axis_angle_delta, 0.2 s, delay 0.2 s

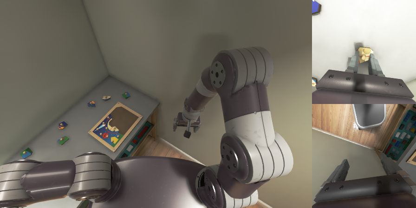R 327 -123 923, 0 0 -100, 0 100 0, 94. L -60 705 785, 0 0 -100, -14 99 0, 30. Base. Camera 11 7 1602, 56 3 -83, 6 -100 0

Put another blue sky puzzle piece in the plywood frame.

right rotation: 1.00 0.05 -0.02 0.1
left position: 0.0 0.0 -0.1; rotation: 1.00 0.06 0.00 0.4; gripper: 0.0
base: 0.0 0.0 0.0
